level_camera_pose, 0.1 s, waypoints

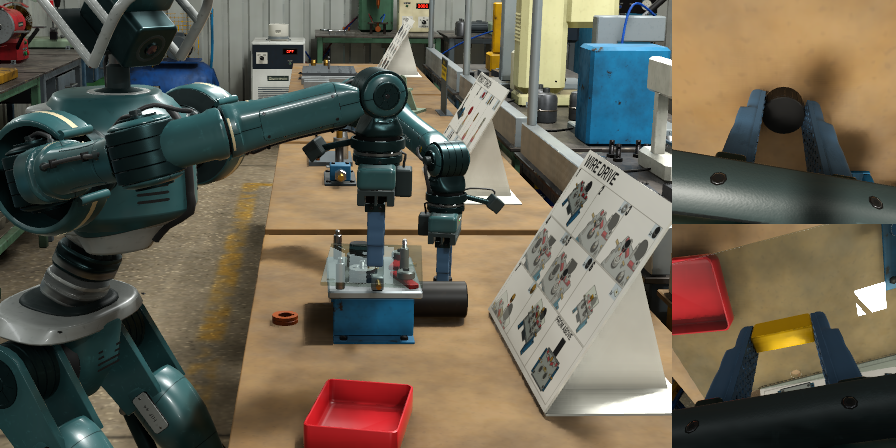R 55 375 1417, 0 100 0, 6 0 100, 43. L 190 538 1860, 0 100 0, -19 0 -98, 31. Base. Camera 554, 0 23 97, 100 -1 0
R514594604500600500506500600043 L548634715500600500481500402031 B500500500

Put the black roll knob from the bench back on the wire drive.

R514593604500600500506500600033 L548622712500600500495500400000
